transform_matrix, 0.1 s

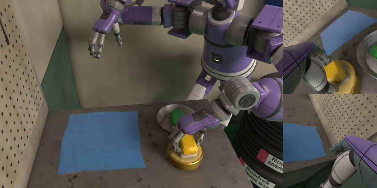R 503 -243 1077, 0 0 -100, 100 0 0, 96, tips 15 -12 123, 21 106 124, 4 106 125, -13 107 122. L 589 150 923, 9 -3 -100, -70 71 -8, 45, tips 14 -15 124, 21 -75 125, 4 -75 126, -12 -76 122. Camera 1044 343 1484, -61 -49 -62, -62 78 0
right matrix: 0.000 1.000 -0.001 0.503 1.000 0.000 -0.002 -0.243 -0.002 -0.001 -1.000 1.077; gripper: 0.096; thumb: 0.015 -0.012 0.123; index: 0.021 0.106 0.124; middle: 0.004 0.106 0.125; ring: -0.013 0.107 0.122
left matrix: -0.711 -0.698 0.089 0.589 -0.702 0.712 -0.027 0.150 -0.045 -0.081 -0.996 0.923; gripper: 0.045; thumb: 0.014 -0.015 0.124; index: 0.021 -0.075 0.125; middle: 0.004 -0.075 0.126; ring: -0.012 -0.076 0.122

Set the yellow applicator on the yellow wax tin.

left gripper: 0.030; thumb: 0.014 -0.034 0.121; index: 0.021 -0.065 0.124; middle: 0.004 -0.069 0.124; ring: -0.012 -0.073 0.122
